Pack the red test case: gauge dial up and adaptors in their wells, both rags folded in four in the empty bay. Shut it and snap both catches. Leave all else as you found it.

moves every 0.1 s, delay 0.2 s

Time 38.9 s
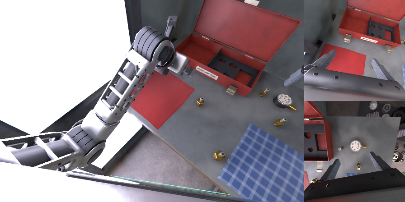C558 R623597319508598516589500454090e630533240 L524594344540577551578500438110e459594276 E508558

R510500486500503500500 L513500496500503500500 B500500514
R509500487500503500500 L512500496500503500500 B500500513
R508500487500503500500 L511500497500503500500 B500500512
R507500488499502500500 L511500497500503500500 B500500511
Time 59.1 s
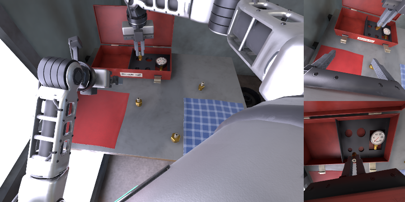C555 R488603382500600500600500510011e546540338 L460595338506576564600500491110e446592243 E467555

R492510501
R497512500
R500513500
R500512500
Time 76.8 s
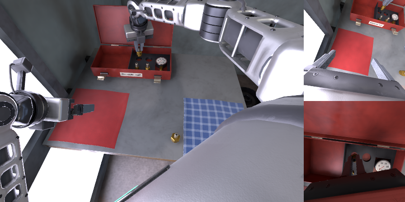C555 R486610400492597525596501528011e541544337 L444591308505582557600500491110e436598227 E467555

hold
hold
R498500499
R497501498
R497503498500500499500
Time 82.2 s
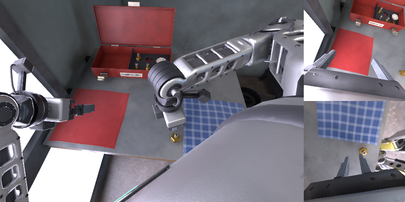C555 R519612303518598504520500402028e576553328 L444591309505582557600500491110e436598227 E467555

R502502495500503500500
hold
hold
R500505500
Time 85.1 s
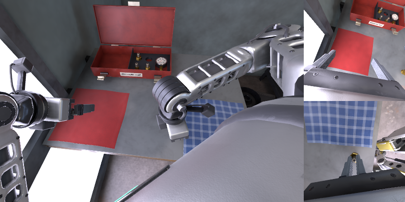C555 R521615299519598504520500402011e576555327 L444591309505582557600500491110e436598227 E467555

R493490530500483500500
R493490529500483500500
R493489530501483500500
R493489530501483500500
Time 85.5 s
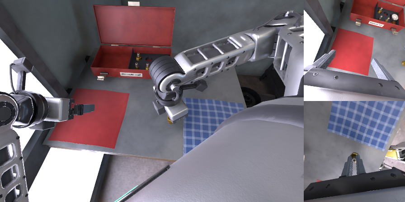C555 R518611312517598508545499411011e577550329 L444591309505582557600500491110e436598227 E467555

R493490531500483500500
R493490531500483500500
R492490533500483500500
R491492537500483500500
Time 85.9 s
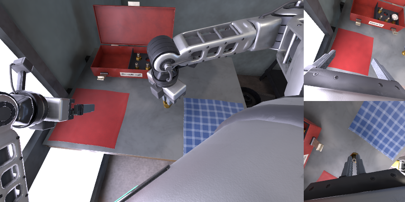C555 R515606326515598513567500426011e578545330 L444591309505582557600500491110e436598227 E467555

R489495540501483500500
R489495542501483500500
R489495543500483500500e493493505
R489496543500483501500e491493505
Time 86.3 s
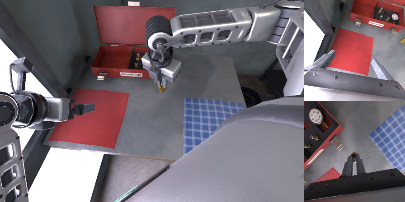C555 R510603345510598517586500448011e576542331 L444591309505582557600500491110e436598227 E467555

R490496543501483500500
R490496544501483500500
R488496544500483500500
R489498540500484500500
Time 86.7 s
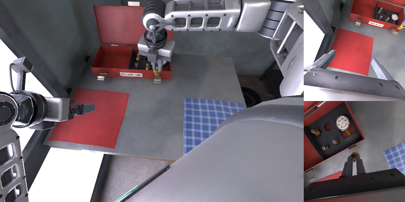C555 R506602362506598518595500469011e573540333 L444591309505582557600500491110e436598227 E467555

R491500535501486500500
R492501533501487500500
R493501533501487500500
R492500533500487500500
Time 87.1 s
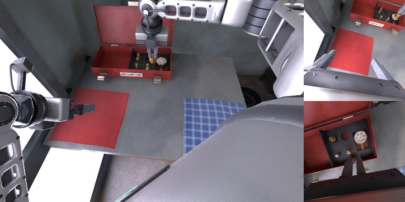C555 R502601380502598519600500492011e565540335 L444591309505582557600500491110e436598227 E467555

R491500532500487500500
R493504523501488500500
R496509514501489500500
R498511510500489500500
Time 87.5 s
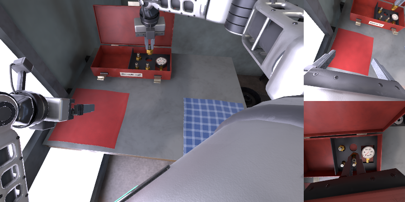C555 R498602395498598519599500514011e554540337 L444591309505582557600500491110e436598227 E467555

R498511508500489500500
R499511505
R500511501500498500500
R501512499
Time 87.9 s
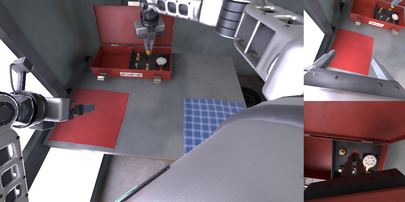C555 R498607398495598519596500527011e550543337 L444591309505582557600500491110e436598227 E467555

R501512499
R501507500
R500502500
hold
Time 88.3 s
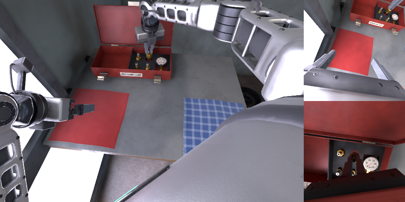C555 R498612398495598518596500528011e550545337 L444591309505582557600500491110e436598227 E467555

hold
R500502500
R500506500
R500507500
R500507500
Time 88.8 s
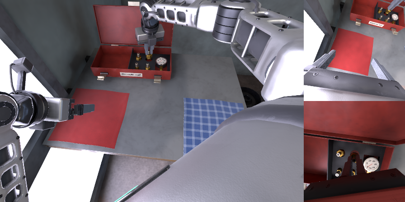C555 R498613398495598518596500528011e550545337 L444591309505582557600500491110e436598227 E467555

R500507500
R499506499
R500503500
R500501500
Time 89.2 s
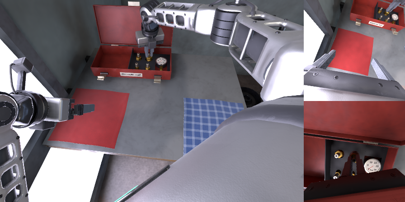C555 R498617398495598518596500528011e549547336 L444591309505582557600500491110e436598227 E467555

hold
hold
R500499500500500500518
hold
hold
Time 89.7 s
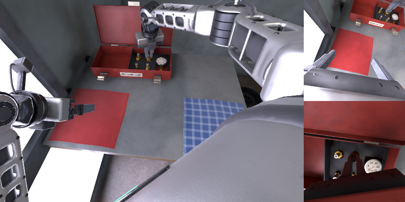C555 R498617398495598518596500528011e548547336 L444591309505582557600500491110e436598227 E467555

hold
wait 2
R500493500
R500486500
R500483500
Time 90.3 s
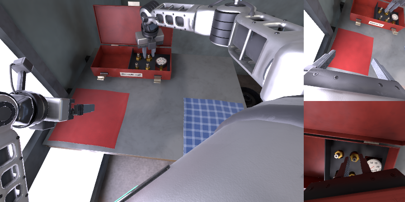C555 R498616398495598518596500528029e549546337 L444591309505582557600500491110e436598227 E467555

R500483499
R500484494
R500484488
R500485485
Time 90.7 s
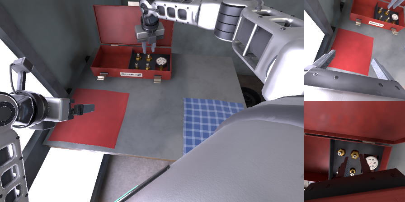C555 R498609398495598519596500528029e550544337 L444591309505582557600500491110e436598227 E467555

R500486486
R500492492
hold
R500500500
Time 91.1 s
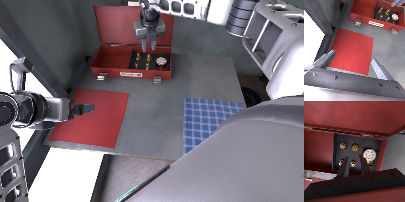C555 R498603392495598519596500528029e556541337 L444591309505582557600500491110e436598227 E467555

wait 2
B500500495
B500500486
B500500476
R502500500 B500500467
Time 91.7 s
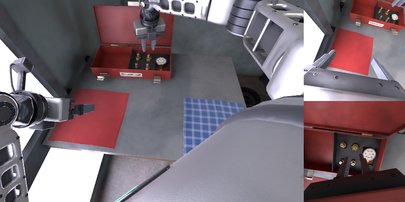C555 R498603392495598518596500528029e557541337 L444591309505582557600500491110e436598227 E467555

B500500458
L501500500 B500500450
B500500443
R501500500 B500500436
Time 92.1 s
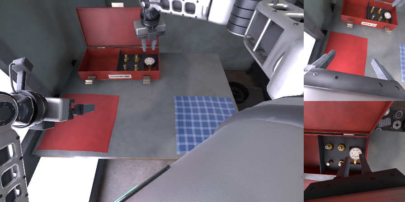C555 R498603392495598518596500528029e557541337 L444591309505582557600500491110e436598227 E467555

B500500431
L501500501500501500500 B500500427
B500500424
B500500422
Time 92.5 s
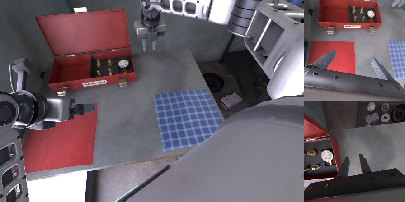C555 R498603392495598518596500528029e557541337 L444591309505582557600500491110e436598227 E467555

B500500421
R501500500 B500500422
B500500424
B500500427
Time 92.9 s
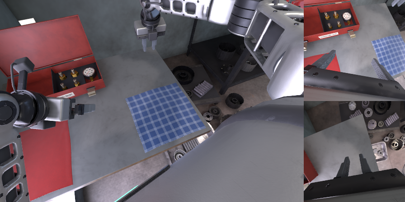C555 R498603392495598518596500528029e557541337 L444591309505582557600500490110e436597227 E467555

B500500431
R499500500 B500500437
B500500443
L499499499 B500500451
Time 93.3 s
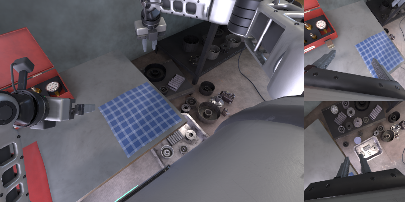C555 R498603392495598518596500528029e560541336 L444591309505582557600500490110e436597229 E467555

R499500500 B500500459
B500500467
B500500477
B500500487
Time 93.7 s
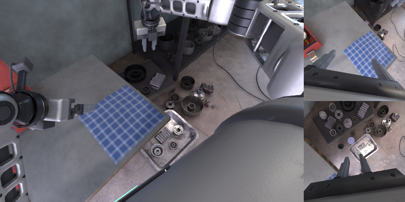C555 R498603392495598518596500528029e557541337 L444591309505582557600500490110e436597227 E467555

R498500500 L499501500500499500500
hold
hold
R501500500
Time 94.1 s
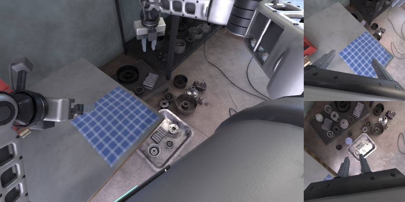C555 R498603392495598518596500528029e557541337 L444591309505582557600500491110e436597227 E467555

hold
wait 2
E512502
E538505
E571509
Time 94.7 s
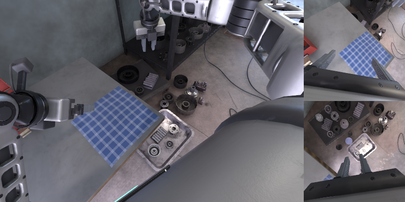C555 R498603392495598518596500528029e557541337 L444591309505582557600500491110e436598227 E467555

E600512
E615514
E612514
E592511
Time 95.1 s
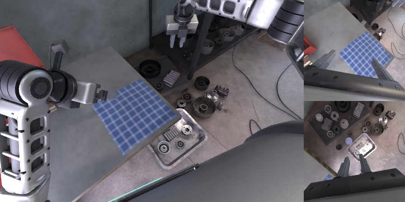C557 R538602388500598519600500503029e581540320 L465591321519582554594500467110e437597244 E481557

E558507
hold
hold
hold
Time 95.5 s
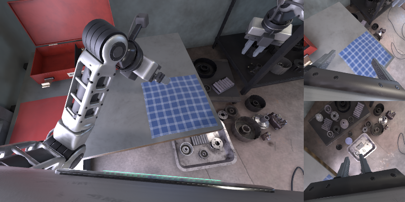C560 R599601360508598517592500461029e610539280 L505590329540582542572500431110e447596270 E506560

hold
hold
hold
R489502498499506501522 L499507503498504504460
R478504495498513502500 L497514505496508508460
